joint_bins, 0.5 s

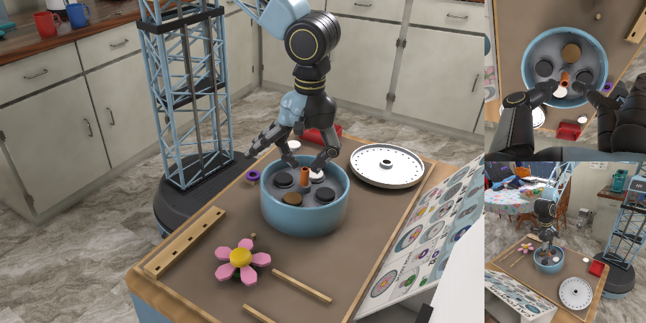R joints 56 82 53 77 109 -57 -10, 757 -350 148, 0 0 -100, -92 -38 0, 25, tips 0 -26 176, 30 124 157, 0 22 177, -30 124 158. Torso joints 781. Camera 1179 -950 666, -59 57 -58, 71 70 -4

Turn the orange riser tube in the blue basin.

130 127 131 130 126 126 100 21 128 132 128 128 128 128 128 125 129 128 129 127 128
